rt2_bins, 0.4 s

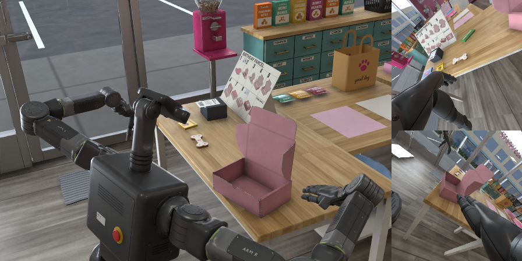R 466 -369 903, 6 16 -98, 34 92 18, 30, tips 55 104 74, 27 143 97, 5 153 102, -18 145 97, -40 123 85. L 380 498 901, 0 0 -100, -100 -1 0, 96, tips 15 12 123, 21 -105 124, 4 -107 126, -13 -107 122, -28 -104 102. Base. Camera -462 -968 1738, 55 70 -45, 77 -64 -5

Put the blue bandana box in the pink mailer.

0 128 128 128 128 128 128 177 128 128 128 128 128 128 128 128 128 128 128 128 128 128 128 122 145 128 127 128 139 0 128 128 128 128 128 128 128 128 128 128 128 128 128 128 128 128 128 128
